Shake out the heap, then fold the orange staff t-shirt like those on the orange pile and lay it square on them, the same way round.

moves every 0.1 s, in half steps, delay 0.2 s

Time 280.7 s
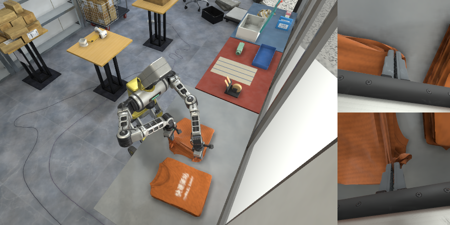C553 R511819437516598491463498407004e441761403 L562841411524597489463498407003e544780488

R500496504501472502500
R500496504499476503500
R499498503498482501500
R499500503500488500500
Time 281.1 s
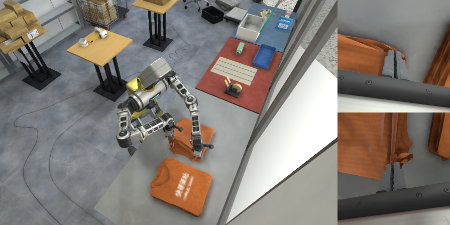C553 R511818437517598494484497401004e441762403 L562841411524597489463498407003e544780488

R501500502501492502500
hold
R498500501500500500500
hold
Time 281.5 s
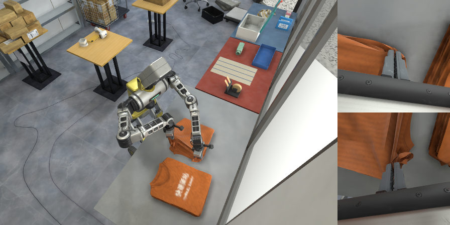C553 R512818438516599495490497401004e441762403 L562841411524597489463498407003e544780488

hold
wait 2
R501504502
R502512504e503498501
R503520505500498500500
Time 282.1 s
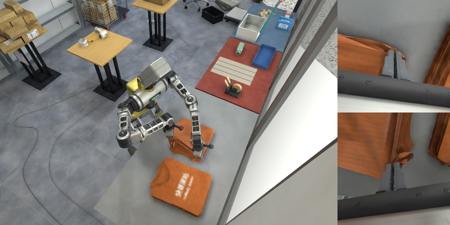C553 R511818438517598495490497401004e441762402 L562841411524597489463498407003e544780488

R504524504500496500500
R504528503
R504532503
R504532503500498500500
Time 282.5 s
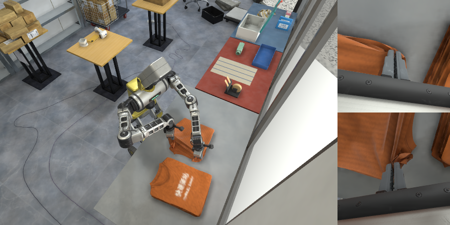C553 R512823439517598495491497400004e443764402 L562841411524597489463498407003e544780488

R503532501500496500500
R502532499
R501532497500498500500
R501530493
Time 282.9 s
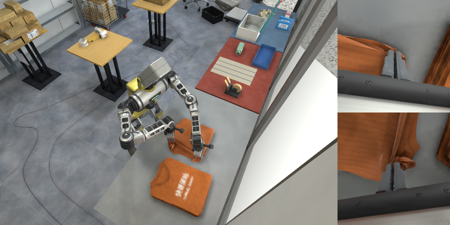C553 R513830439517598495493497400004e444767402 L563841411524596489463498407003e544780488

R498530487
R495528482
R493524481
R492518479
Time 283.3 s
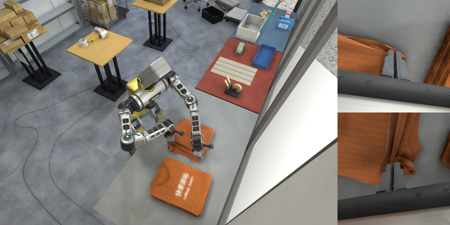C553 R513837437517598496493497400004e443771401 L563841411524597489463498407003e544780488

R492512479
R494506483
R495504489
R497502495
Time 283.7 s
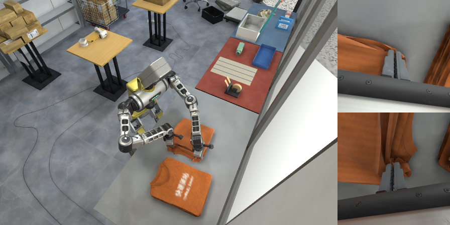C553 R511840433517598496493497400004e440773400 L563841411524597489463498407003e544780488

hold
hold
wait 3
R500502500500500500510 L500500500500500500510
R499502498500500500509
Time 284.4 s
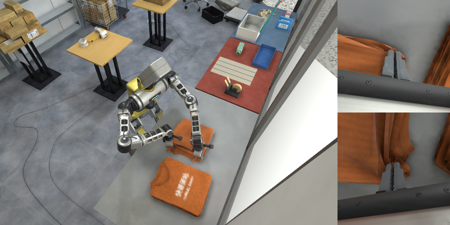C553 R511840432517598496493497400004e439773400 L563841411524597489463498407003e544780488

Re501492502
R500500500
hold
hold
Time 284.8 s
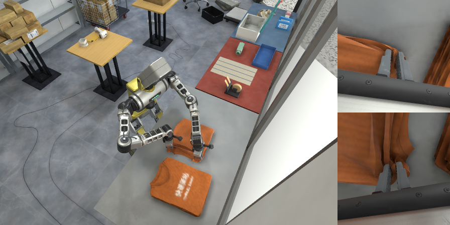C553 R511841431517598496493497400013e439772400 L562841411524597489463498407013e544780488

R500500500500500500513 L500500500500500500513
hold
hold
hold
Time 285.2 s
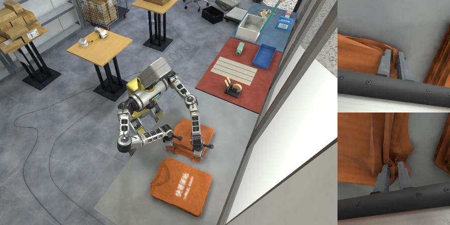C553 R511841431517598496493497400026e439772400 L562841411524597489463498407026e544780489

R500496500 L499498498
R499488498 L499490498
R499478498500500500503 L498478496500500500504
R498470496 L498470496
R498464496500502500505 L498464496500500500504
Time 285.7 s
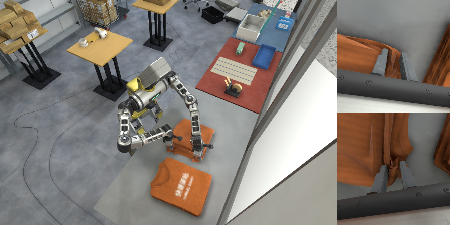C553 R510839431517598496493497400027e439771400 L562840410524597489463498407029e544779488

R499458498501508502500 L499458498
R499460498502512504503 L500460500500500500503
R499464498502512504500 L500464500
R498472501504510503500 L499472498
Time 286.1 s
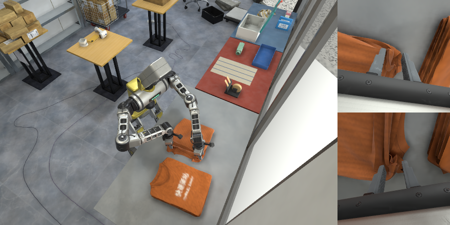C553 R510830431516599495489497401037e438767401 L562831410524596489463498407037e543775488

R500478500504508503500 L500480500
R500488500501506502500 L500486500
R500496500
hold
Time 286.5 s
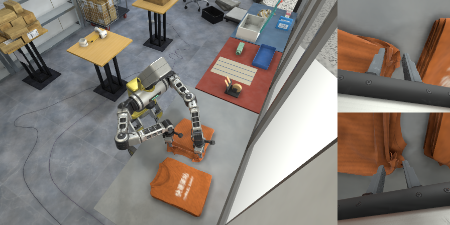C553 R510825431514599496482499402037e438765401 L562825410524596489463498407037e542773488

hold
R500500500 L500500500
R500490500e500486500 L500492500e497488499
R500474500e500470500 L500474500e497470499
R500460500e500460500 L500458500e497460499
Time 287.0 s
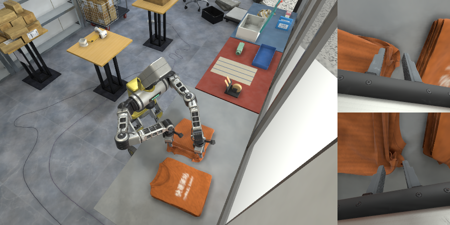C553 R510824431513599496482499402037e438764401 L562825410524597489463498407037e541772488

R500452500e500458500 L500452500e497458499
R500454500e500460500 L500454500e497458499
R500462500e500462500 L500462500e500462500
R500466500e500464500 L500466500e500466500
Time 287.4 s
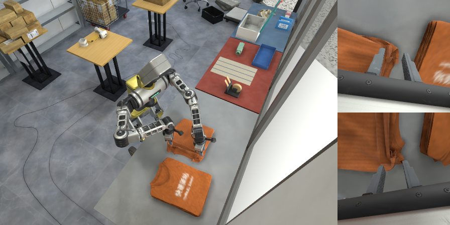C553 R510815431514599496482499402037e438755402 L562815410524596489463498407037e541762488

R500474500e502470499 L501474502e502470499
Re502482499 Le504480500
hold
hold
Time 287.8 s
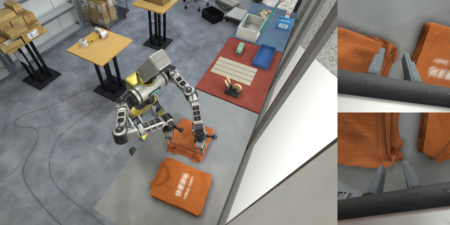C553 R510808431514599496482499402037e438748401 L562809410524596489463498407037e541756488

hold
hold
B499500499
B493500491
B483500478
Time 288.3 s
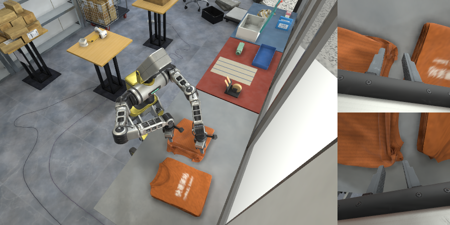C553 R510808431513599496482499402037e437748402 L562809410524596489463498407037e541756488

L496496500500500500500 B472501464
L495496498 B463502452
R496498502 B456502441
B450503434
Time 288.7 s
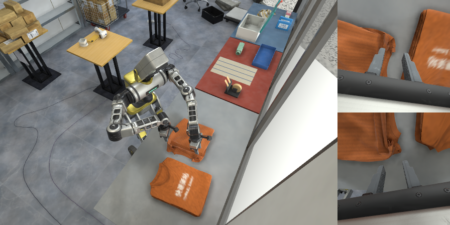C553 R496808433513599495474499404037e418748413 L546809408522597487455498411037e529756487

L498500501 B447503430
B447504430
R500500500 L500500500 B449504432
L502500499 B453503438
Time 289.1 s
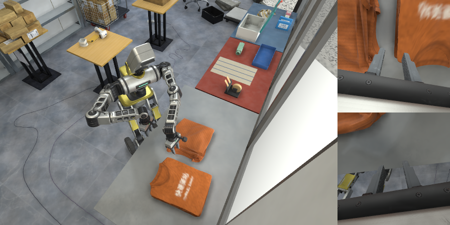C553 R462808445512599492454499411037e380748442 L506809410519597483438498422037e505757491

B459502446
B467501457
B477501470
R504500498 L504502498 B489500484
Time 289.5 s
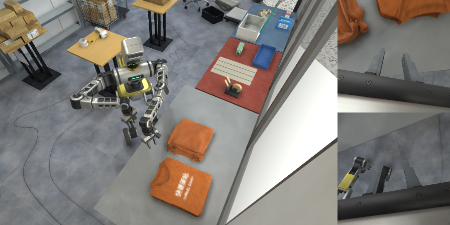C553 R435808461511599490439499421037e355748471 L471809419516597479425499434037e487757498

L506502499 B498500493
R503502496 B504500491
B507500480
B509500467
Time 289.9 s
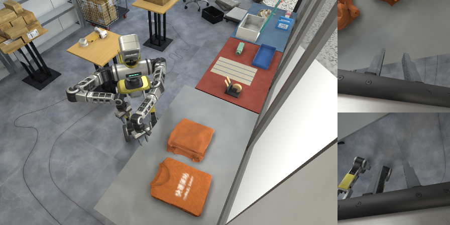C553 R429808465510599490435499424037e351748476 L464809421515597479422498438037e485756498

L495500498 B510499457
B513499448
R497500499 B515499441
B517499434
